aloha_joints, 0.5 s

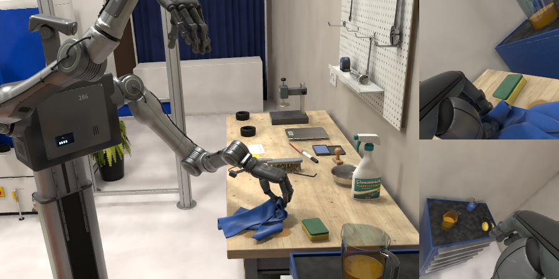R joints 118 1 41 11 -116 32, 701 96 689, 0 0 -100, 100 0 0, 114, tips 18 -13 147, 25 124 148, 5 125 149, -15 125 145, -33 123 122. L joints 18 29 103 2 -72 32, 709 468 68, 29 14 -95, -88 -36 -32, 0, tips 19 -50 146, 24 -68 149, 5 -65 148, -15 -62 145, -33 -63 130. Torso joints 834. Camera 1547 -601 836, -70 62 -35, 68 73 -6
[0.320, 0.500, 1.803, 0.027, -1.252, 0.555, 0.00, 0.019, -0.050, 0.146, 0.024, -0.068, 0.149, 0.005, -0.065, 0.148, -0.015, -0.062, 0.145, -0.033, -0.063, 0.130, 2.052, 0.022, 0.714, 0.198, -2.031, 0.551, 1.00, 0.018, -0.013, 0.147, 0.025, 0.124, 0.148, 0.005, 0.125, 0.149, -0.015, 0.125, 0.145, -0.033, 0.123, 0.122, 0.834]

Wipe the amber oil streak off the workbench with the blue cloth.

[0.334, 0.956, 1.880, 0.717, -1.231, 0.397, 0.00, 0.021, -0.071, 0.137, 0.024, -0.052, 0.143, 0.005, -0.060, 0.146, -0.015, -0.062, 0.145, -0.033, -0.064, 0.130, 2.051, 0.022, 0.717, 0.198, -2.033, 0.552, 1.00, 0.018, -0.013, 0.147, 0.025, 0.124, 0.148, 0.005, 0.125, 0.149, -0.015, 0.125, 0.145, -0.033, 0.123, 0.122, 0.834]
